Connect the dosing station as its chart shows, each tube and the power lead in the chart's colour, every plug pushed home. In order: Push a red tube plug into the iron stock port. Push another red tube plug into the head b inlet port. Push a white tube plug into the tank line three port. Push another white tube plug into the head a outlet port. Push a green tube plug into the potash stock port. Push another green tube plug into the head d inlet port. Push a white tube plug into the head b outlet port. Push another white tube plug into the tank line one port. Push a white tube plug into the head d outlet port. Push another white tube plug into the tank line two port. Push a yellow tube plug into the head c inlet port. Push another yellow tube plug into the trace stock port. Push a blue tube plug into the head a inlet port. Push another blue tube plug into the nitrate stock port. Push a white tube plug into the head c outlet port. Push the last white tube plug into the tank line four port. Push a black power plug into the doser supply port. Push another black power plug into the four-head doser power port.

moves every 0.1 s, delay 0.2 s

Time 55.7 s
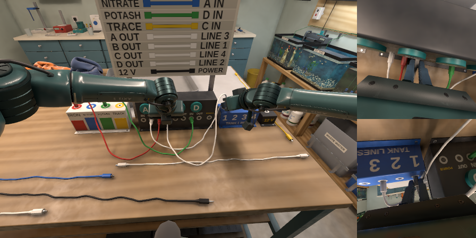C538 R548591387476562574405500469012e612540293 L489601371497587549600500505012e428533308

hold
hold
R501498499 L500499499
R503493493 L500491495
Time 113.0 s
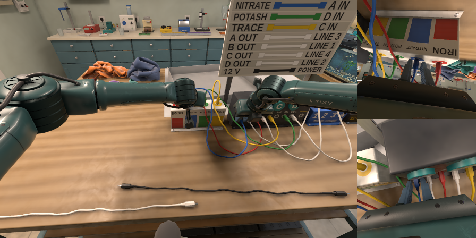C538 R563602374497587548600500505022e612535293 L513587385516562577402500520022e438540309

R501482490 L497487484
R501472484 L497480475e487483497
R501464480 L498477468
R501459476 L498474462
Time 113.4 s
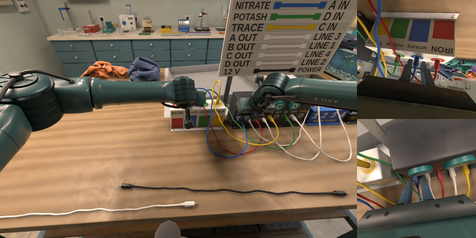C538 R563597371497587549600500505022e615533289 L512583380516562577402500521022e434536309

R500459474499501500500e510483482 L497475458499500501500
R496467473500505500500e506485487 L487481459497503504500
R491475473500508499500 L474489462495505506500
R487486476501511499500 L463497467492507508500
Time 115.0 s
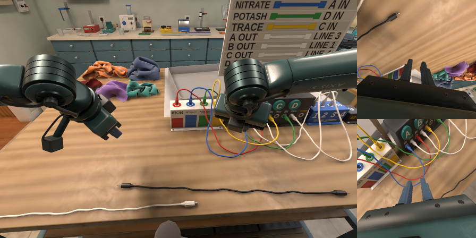C538 R542578334533583544584496446022e595516300 L451579329505591540427476564022e379527272

R482505482502514499500e466489511 L451508479490509510500
R482505482501514499500e463486508 L450506479491509511500
R482505482501514499500e463485505 L450506479491509511500
R483506481501514499500e463487504 L450506478491510511500
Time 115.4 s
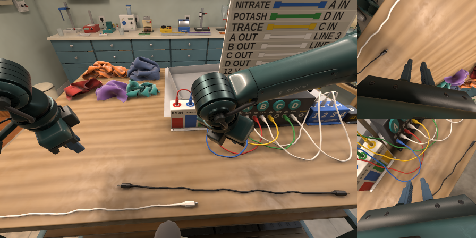C538 R534581326543582538570496429022e580512305 L429582320496596527441475577022e370531257

R483506481501514499500e466494504 L450506479491510511500
R482506481501514499500e466499504 L450506480491509511500
R482507481501514499500e466498502 L449507480491509511500
R482508481501514499500e465495499 L449508480491509511500
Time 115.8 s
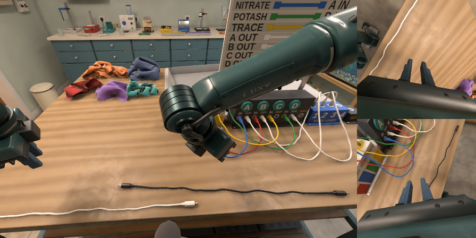C538 R526583318552580530553497415022e565508307 L407585310483597516457478588022e366537243

R482509481501514499500e468500499 L450509480491509511500
R482510482501514499500 L451510480491509511500
R482512482501513499500 L452511481491509511500
R483516481501513499500 L452515481491509511500
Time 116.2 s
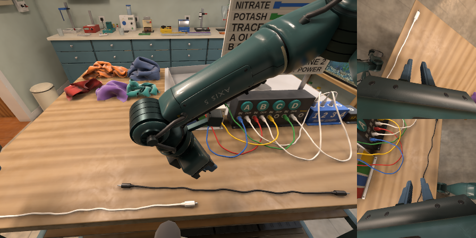C538 R518587309559578519533498406022e550508307 L384589301470595506474485595022e365544230

R484520482501512499500 L455518482492509510500
R486520485501510499500 L463518485494507508500
R489518488501508499500 L471516489495506507500
R492514492501506500500 L479513492496504505500
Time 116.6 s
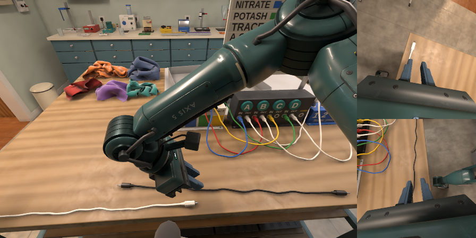C538 R511594301563577508514499401022e539515308 L364596292456590499488495599022e366548220

R495510495501504500500 L486509495497503503500
R498505497500502500500 L493505497
L498501499500500501500
L500500500
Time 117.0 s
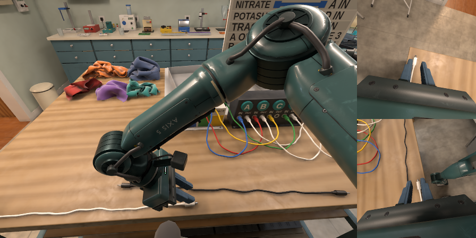C538 R507600298565576504506500400022e535519308 L356601289451587497495500600022e367548217

hold
hold
R499511501 L500511500
R499522502500499500500 L499521500500501500500
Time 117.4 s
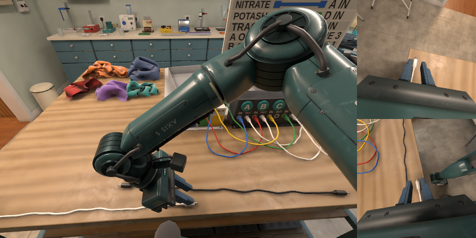C538 R507600298564576504506500400022e535518308 L355601289450587497494500600022e367548217

R499524502 L499522501e500501501
R499520501500499500500 L500520501e500503504
R500516501 L500516501e499499503
R500512500 L500512500e500500503
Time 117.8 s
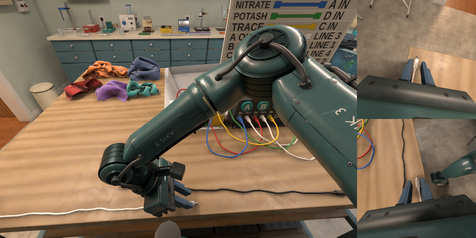C538 R507610299565576504507500400022e532525309 L355611289450587497495500600022e367549219

R500507500 L500507500e500501502
hold
hold
R500500500500500500478 L500501500500500500478
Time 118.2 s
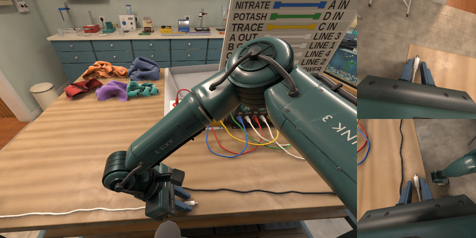C538 R507613299565576505507500400022e531527310 L355614289450586498495500600022e366549219

hold
hold
hold
hold
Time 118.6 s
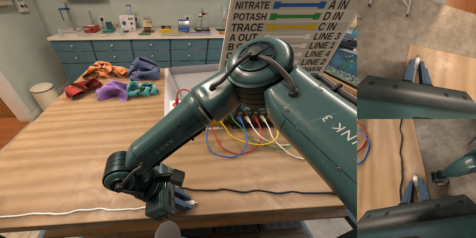C538 R507613299565576505507500400012e531527310 L355614289450586498495500600012e366549219

hold
R502493503501501501500 L505493503500502500500
R505484507502502503500 L511485506500504500500
R508476510503503505500 L518476510500505500500
R511472512504504506500 L523470512500506500500
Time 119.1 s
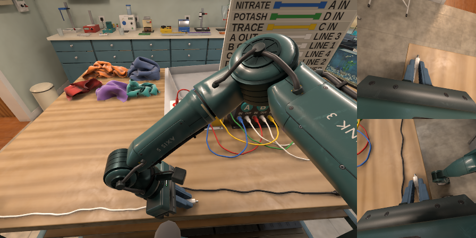C538 R509608301562578505505503400012e535524310 L358609291450586500499500600012e366549220

R514470516505506507500 L529468515500508500500
R516471519505507508500 L533470518500510500500
R518474521506507509500 L536473520499511500500
R519477522507507510500 L538476520499511500500
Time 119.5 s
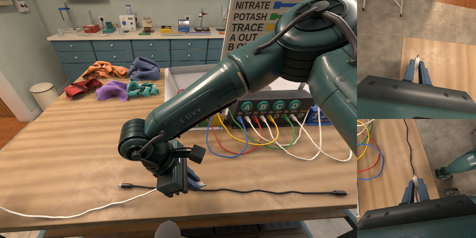C538 R515595308553585506495510401012e550513309 L372596298450586507513500599012e366546226

R520480523507508510500 L540479520500511499500
R520482524507508510500 L541481520500512499500
R520484523507508510500e539490487 L541483520500512500500
R520485524508508510500e538492485 L541484521500512500500e507480538
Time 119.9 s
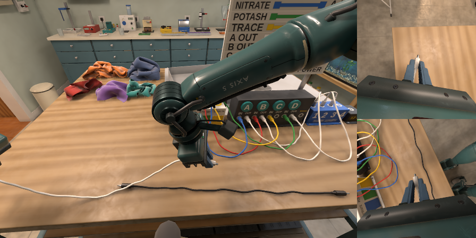C538 R523587317541591509482518403012e569507305 L387587306452587514528500596012e366540241

R520485524508508511500e538496485 L542485522500513500500e511478537
R520485525507508511500 L542485522500513500500
R521485525507508511500 L543486522500512499500
R520486525508508511500 L542486521500512499500
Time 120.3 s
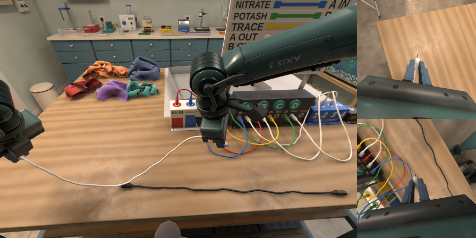C538 R532580328527595516467525409012e586504299 L406580315455586523546501589012e371531258

R520485525508508511500 L543485521501513500500
R520485524507508510500 L542486521501512500500
R516488519506506508500 L534489517500510499500e520485523
R511492514505504506500 L523492512500507499500
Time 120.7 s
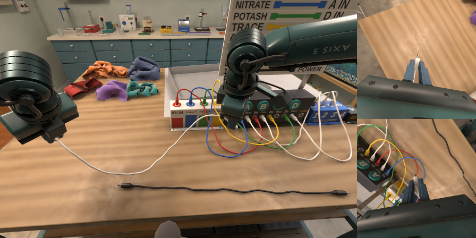C538 R541574339513596524451528417012e600507292 L425573325460586531562500578012e380524274

R505496507 L511495506500504500500
R501499502501501501500 L503499502
hold
hold
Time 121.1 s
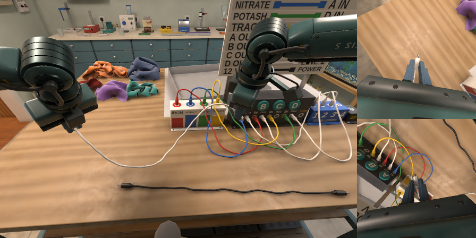C538 R544571343509596528446528421012e604508289 L432571328463587534567500574012e385521278

hold
hold
B500497500
B500494500
B500490500
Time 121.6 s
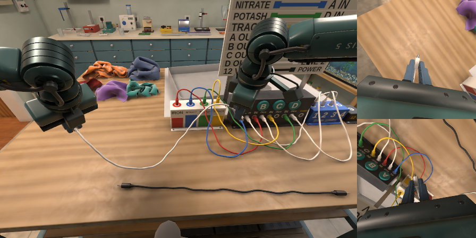C538 R544571343509595528446529421012e604508289 L432571328463587534567500574012e385521278

B500487500
B500484500
B500481500
B500478500
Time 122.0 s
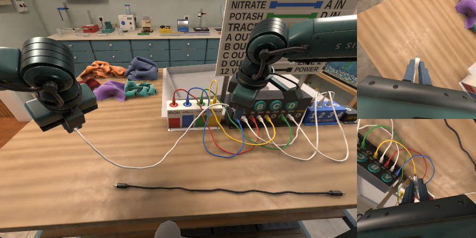C538 R544571343509596528446529421012e605508289 L432571328463587534567500574012e385521278

B500475500
B500473500
B500470500
B500468500
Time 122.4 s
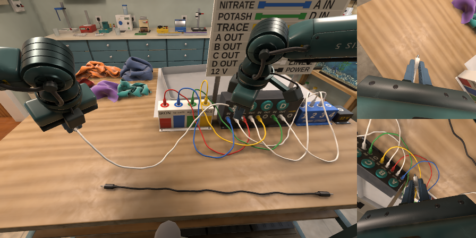C538 R544572343509596528446528421012e604508289 L432571328463587534567500574012e384521278

B500466500
B500465500
B500465500
B500464500
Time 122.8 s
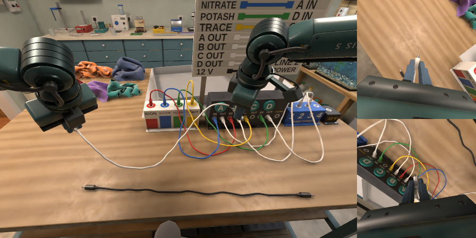C538 R544572343509596528446528421012e604508289 L432571328463586534567500574012e384521277

B500462500
B500462499
B500462499
B500463500
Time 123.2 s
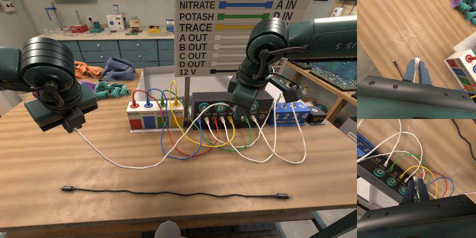C538 R544572343509596528446528421012e606508289 L432571328463586534567500574012e387521278

B500463501
B500464500
B500466500
B500467500
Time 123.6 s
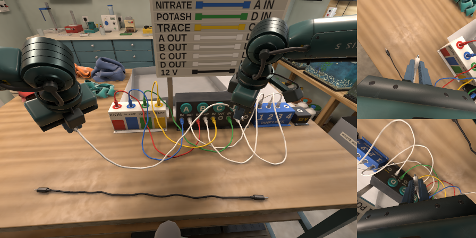C538 R544572343509596528446528421012e604508289 L432571328463586534567500574012e384521278

B500469500
B500471500
B500474500
B500477500
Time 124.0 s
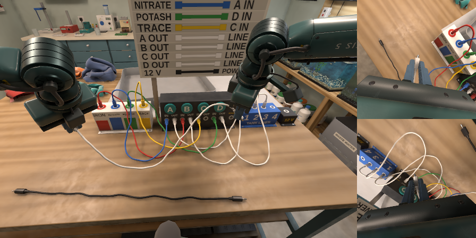C538 R544572343509596528446528421012e604508289 L432571328463586534567500574012e384521278

B500480500
B500482500
B500485499
B500488499
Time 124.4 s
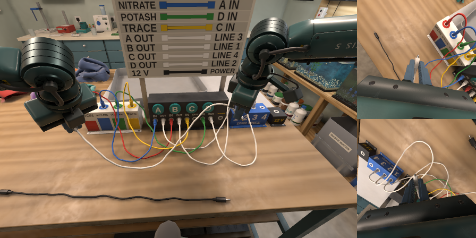C538 R544572343509596528446528421012e605508289 L432571328463586534567500574012e385521278

B500492500
B500495501
hold
hold
